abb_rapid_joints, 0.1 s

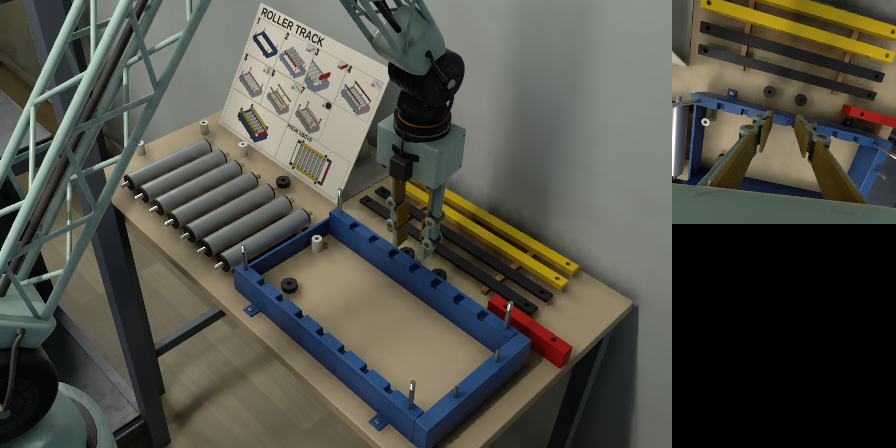R joints 5 33 112 0 34 -12, 731 -66 108, 2 0 -100, 11 -99 1, 44. Torso joints 55. Camera -42 -694 990, 52 55 -65, 73 -68 0
MoveAbsJ [5.3,32.9,111.9,-0.3,34.3,-11.6], vmax, fine, tool0;
g_MoveTo 43.8;
Set_torso [54.8];

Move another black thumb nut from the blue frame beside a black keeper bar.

MoveAbsJ [2.7,30.4,117.2,-0.1,32.4,-13.0], vmax, fine, tool0;
